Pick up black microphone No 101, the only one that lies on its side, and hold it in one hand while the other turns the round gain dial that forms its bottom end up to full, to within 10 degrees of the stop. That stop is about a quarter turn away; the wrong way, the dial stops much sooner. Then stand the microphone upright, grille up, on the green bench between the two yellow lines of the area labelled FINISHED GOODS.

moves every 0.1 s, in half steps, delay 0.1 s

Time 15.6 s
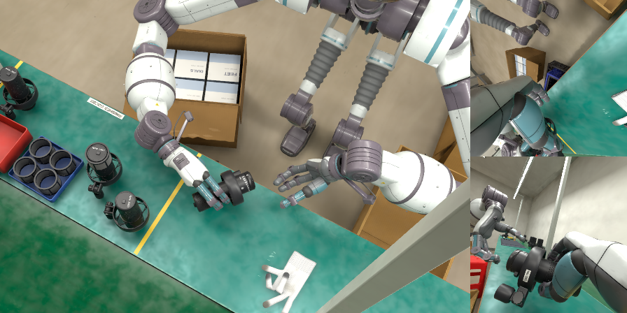C564 R498830385557570458530434431043t523523653i530588654m506585654e451829536 L547827381418543462498431428090t521497653i530387655m505387655e689826377

R421470566479500531500
R420468567479498531500
R418466567479498531500
R415466566482500532500
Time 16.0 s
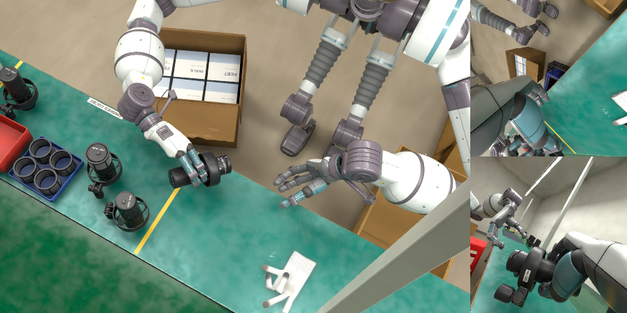C564 R482824398541573446545432442043t523523653i530588654m506585654e449821552 L547827381418543462498431428090t521497653i530387655m505387655e689826377

R415468566482500532500t503538489e503462569
R413468567482500534500e506464566
R413472565482500534500
R410472564484502533500
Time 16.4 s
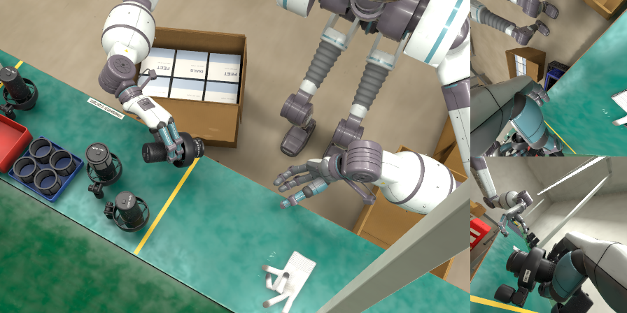C564 R463817411523572435560437451043t522523653i530588654m506585654e450813566 L547827381418543462498431428090t521497653i530387655m505387655e689826377

R409476562484502533500
R409476562485500535500e515486548
R413480560485500535500e520510538
R414486558485502535500
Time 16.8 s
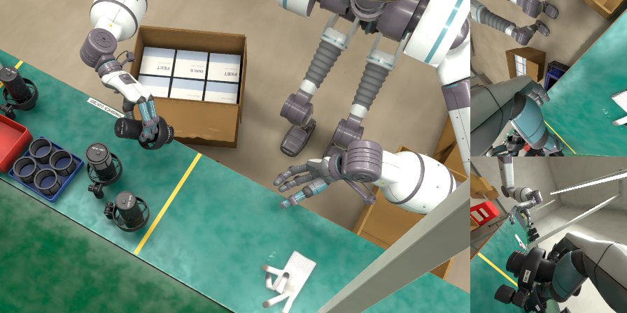C564 R444812423505567426574448458043t522523653i530588654m506585654e453811576 L547827381418543462498431428090t521497653i530387655m505387655e689826377

R417494555485504535500
R419500552487504536500
R426508547487504536500
R431516544489504536500
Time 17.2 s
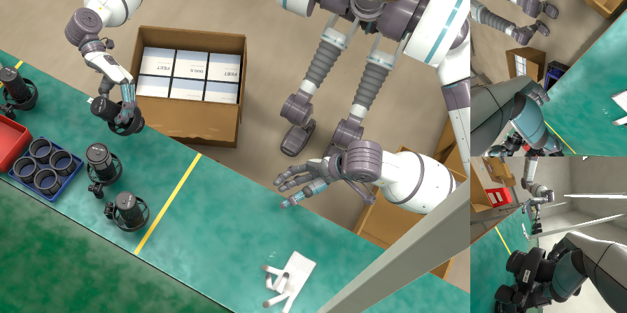C564 R427810433488557419585463462043t522523653i530588654m506585654e458817581 L547827381418543462498431428090t521497653i530387655m505387655e689826377

R441528538489504534500e528550507
R449536531490504531500
R462544524491504529500
R472548518492504526500
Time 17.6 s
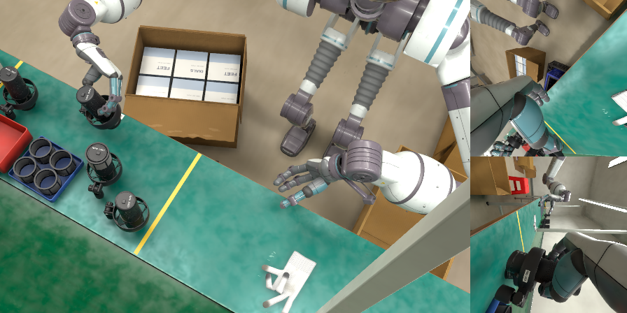C564 R415816440474545414591480462043t522523653i530588654m506585654e464827582 L547827381418543462498431428090t521497653i530387655m505387655e689826377

R482552515493504524500
R488554508495502521500
R493550505497502516500
R499544503499502509500
